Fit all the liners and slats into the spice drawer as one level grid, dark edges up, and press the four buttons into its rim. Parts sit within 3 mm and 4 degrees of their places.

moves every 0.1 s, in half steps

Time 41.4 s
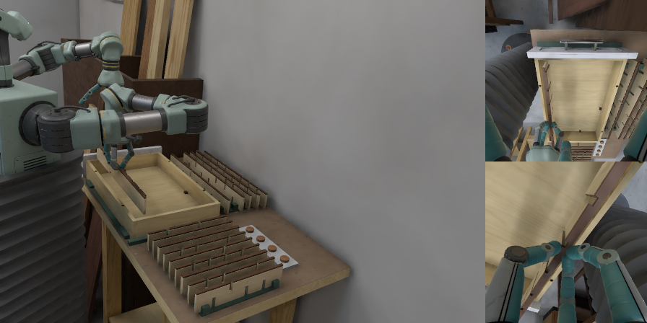C522 R408644578502600499418502443005t500484645i505506642m495506642e471585551 L385611639500600500542500591142t500609627i595445629m405445629e319572651

R499504499
R497504497
R497504497
R497504497
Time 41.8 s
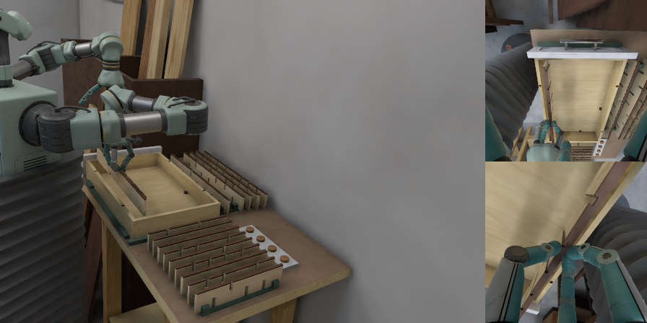C522 R408646578502600499418502443005t500484645i505506642m495506642e471586551 L385611639500600500542500591142t500609627i595445629m405445629e319572651

R497504500
R497506500
R497504500
R499504499
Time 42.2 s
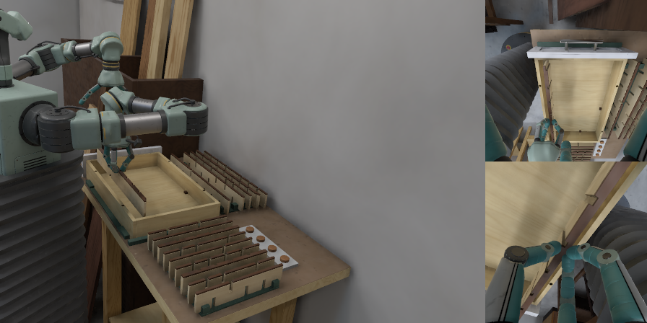C522 R408647578502600499418502443005t500484645i505506642m495506642e471587551 L385611639500600500542500591142t500609627i595445629m405445629e319572651

hold
R497500497
hold
hold
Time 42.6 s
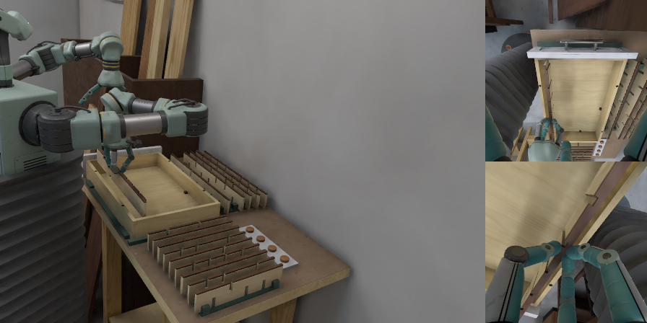C522 R408648578502600499418502443005t500484645i505506642m495506642e471588551 L385611639500600500542500591142t500609627i595445629m405445629e319572651

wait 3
R499498499
R499500499
R500504497
R499506499499500499500
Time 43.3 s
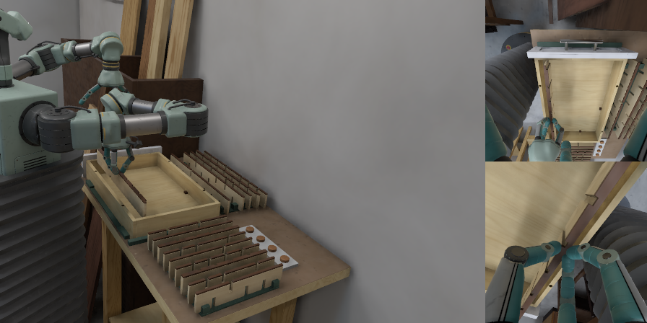C522 R408649578502600500418502443005t500484645i505506642m495506642e471588551 L385611639500600500542500591142t500609627i595445629m405445629e319572651

R497508497
R497508497
R497508497
R496508499
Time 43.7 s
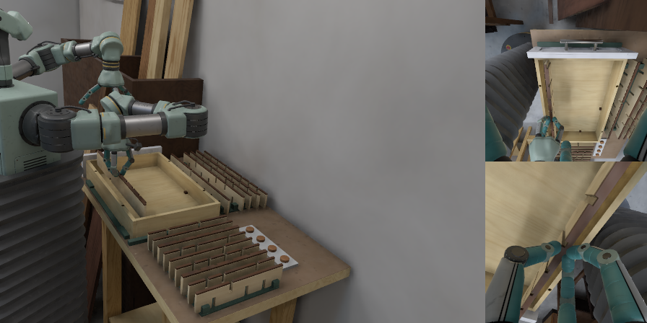C522 R408651578503600499418502443005t500484645i505506642m495506642e471589551 L385611639500600500542500591142t500609627i595445629m405445629e319572651

R496508499
R496508499
R499508499
R499506499
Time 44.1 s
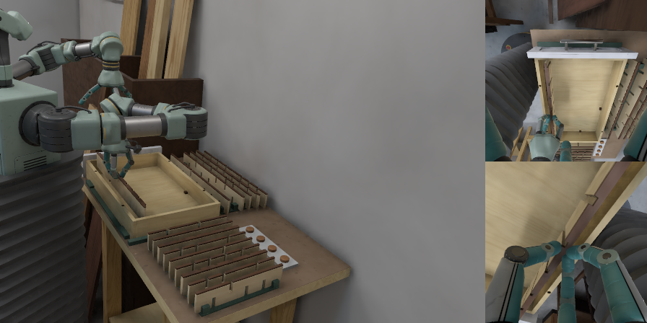C522 R408653578503600499418502443005t500484645i505506642m495506642e470591552 L385611639500600500542500591142t500609627i595445629m405445629e319572651

R499506499
R499506499
R497508500
R497508500
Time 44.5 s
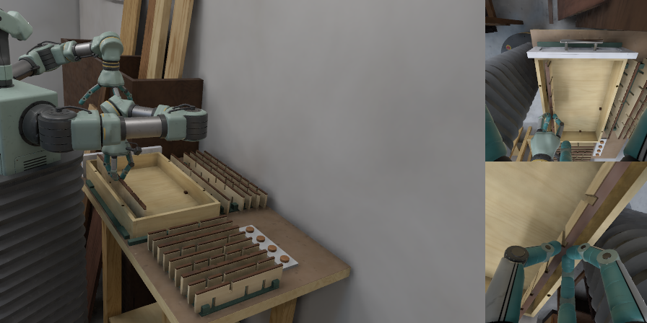C522 R408654578503600499418502443005t500484645i505506642m495506642e471592552 L385611639500600500542500591142t500609627i595445629m405445629e319572651

R496508499
R497508497
R497508497
R499508499
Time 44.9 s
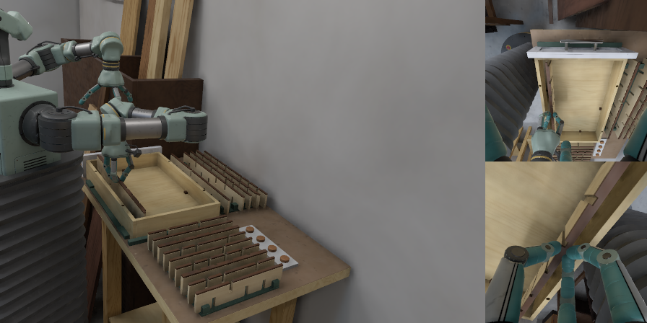C522 R408656578503600499418502443005t500484645i505506642m495506642e471593552 L385611639500600500542500591142t500609627i595445629m405445629e319572651

R499508499
R499508499
R499506499
R497506500
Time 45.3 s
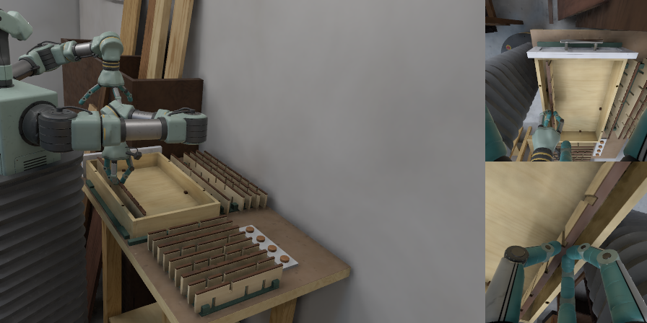C522 R408658577503600499418502443005t500484645i505506642m495506642e471595552 L385611639500600500542500591142t500609627i595445629m405445629e319572651

R497506500
R497508500
R496508499
R496506499
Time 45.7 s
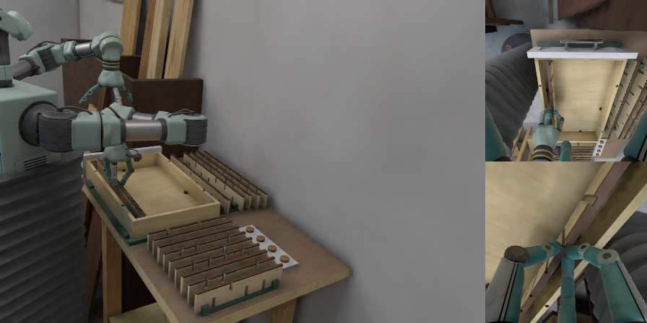C522 R408660578503600499418502443005t500484645i505506642m495506642e471596552 L385611639500600500542500591142t500609627i595445629m405445629e319572651

R497506497
hold
R499502499
hold
hold
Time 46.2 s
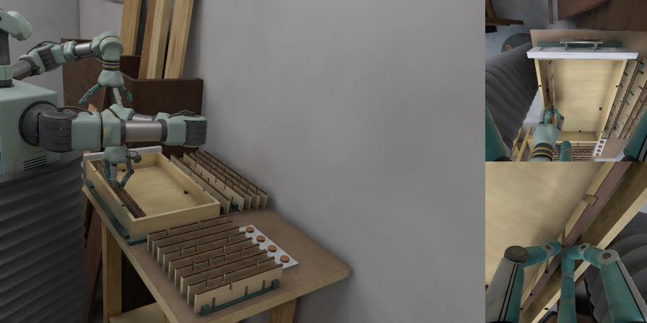C522 R408661578503600499418502443005t500484645i505506642m495506642e471597552 L385611639500600500542500591142t500609627i595445629m405445629e319572651

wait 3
Rt500512494i489492492m511492492
Rt500499500i499500500m501500500
Rt500498500i501501500m499501500
Rt500498500i502501500m498501500
Rt500497500i503501500m497501500
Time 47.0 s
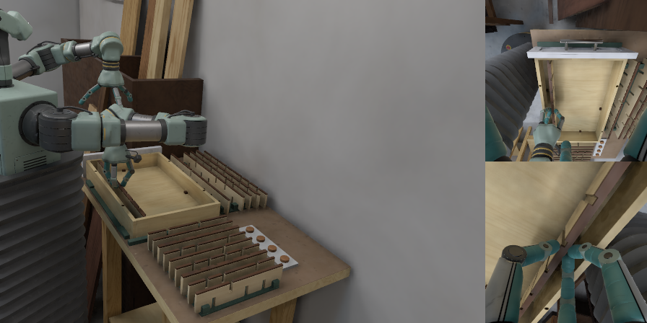C522 R408661578503600499418502443010t500481645i507508643m493508643e470597552 L385611639500600500542500591142t500609627i595445629m405445629e319572651

Rt500494500i508504501m492503501
Rt500493501i511504503m490504503
Rt500497501i510504503m490504503
R499498499i508502503m493503503
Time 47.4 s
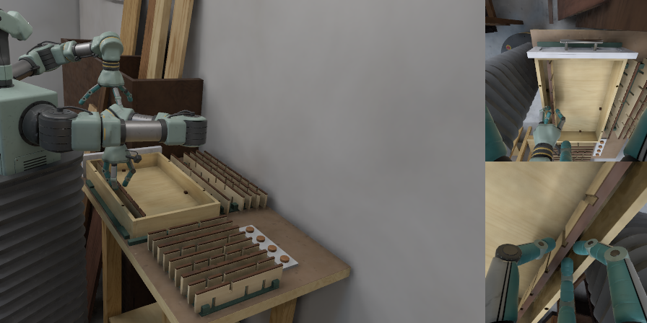C522 R408661578503600499418502443027t500475646i516511645m484511645e470597552 L385611639500600500542500591142t500609627i595445629m405445629e319572651

Ri505501501m495501501
Rm497501501
hold
Rt500499500
Rm499500500
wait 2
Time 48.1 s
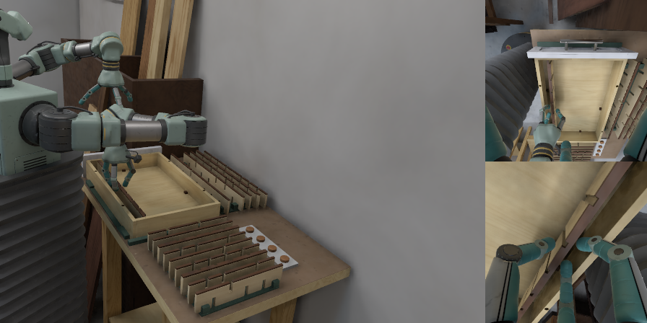C522 R408661578503600499418502443034t500475647i521512646m479513646e471597552 L385611639500600500542500591142t500609627i595445629m405445629e319572651

R497490497
R497482497
R496468499
R500460500
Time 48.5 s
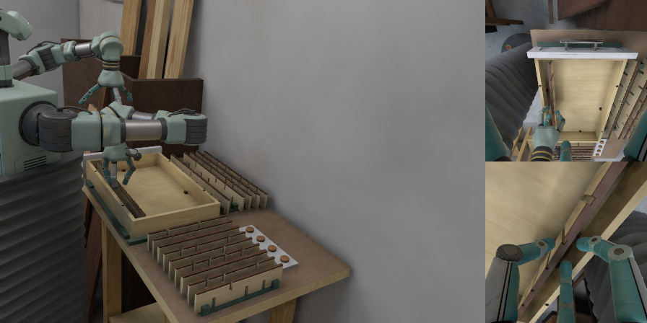C522 R408658577503600499418502443034t500475647i521512646m478513646e471595552 L385611639500600500542500591142t500609627i595445629m405445629e319572651

R513460507
R530466515501500501500
R545478525e520474458
R554486534
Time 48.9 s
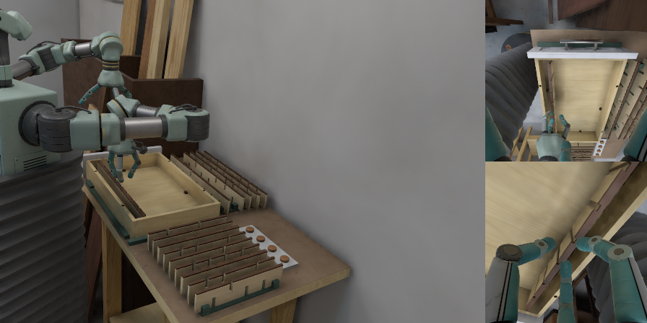C522 R414653580502600499418501443034t500475647i521512646m478513646e472591548 L385611639500600500542500591142t500609627i595445629m405445629e319572651

R555496535501500501500
R552500535501500501500
R545500531
R541498527501500501500
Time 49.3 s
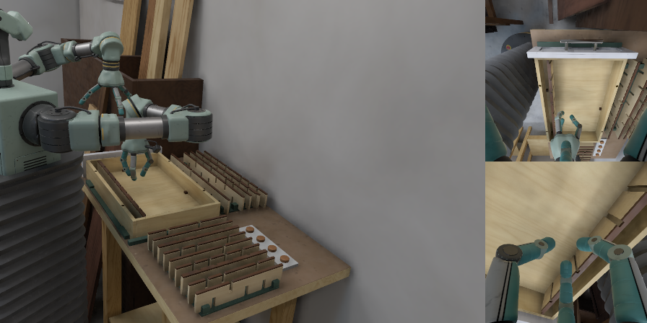C522 R423653586501600500418501443034t500475647i521512646m478513646e475589542 L385611639500600500542500591142t500609627i595445629m405445629e319572651

R530496521
R521496516501500501500
R511496508
hold
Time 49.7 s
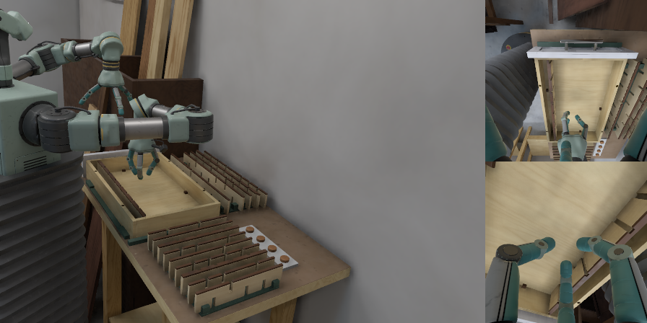C522 R427653589500600500418500443034t500475647i521512646m478513646e476589539 L385611639500600500542500591142t500609627i595445629m405445629e319572651

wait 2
Ri501501500
Rt500487503i512507503m489506503
Rt500459503i536521503m464521503
Rt500435492i559534492m440535492
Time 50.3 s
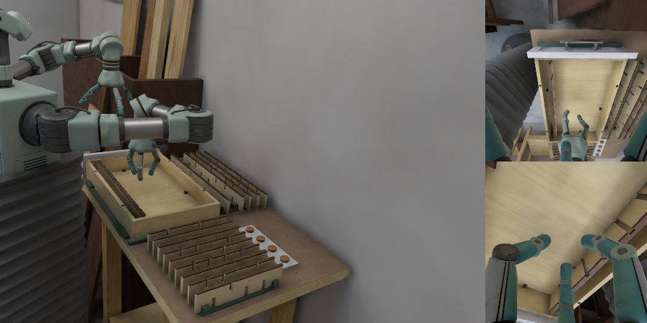C522 R427653589500600500418500443047t500468648i527516648m473515648e476589539 L385611639500600500542500591142t500609627i595445629m405445629e319572651

Rt500434480i559534482m441534482
Rt500455478i543525478m457525478
Rt500478485
Rm491505492
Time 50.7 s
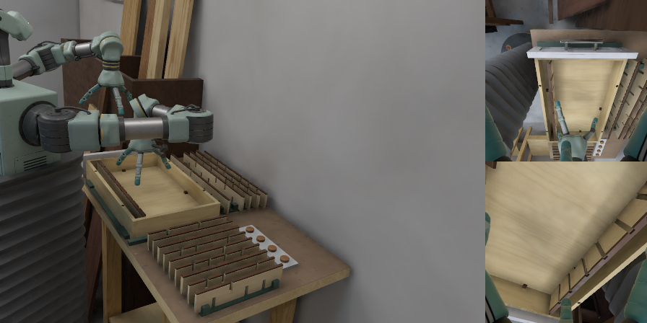C522 R427653589500600500418500443142t500397634i593554631m407554631e476589539 L385611639500600500542500591142t500609627i595445629m405445629e319572651

Rt500494494
hold
Rt500500499
R499504499
R499510499
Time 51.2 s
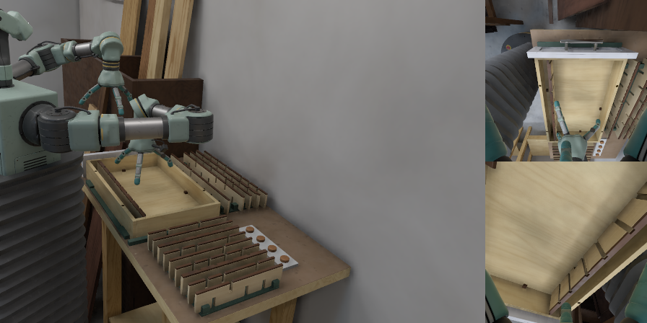C522 R427653589500600500418500443142t500392627i596555629m404555629e476589539 L385611639500600500542500591142t500609627i595445629m405445629e319572651

R496522499
R496532499
R496542499
R497546500
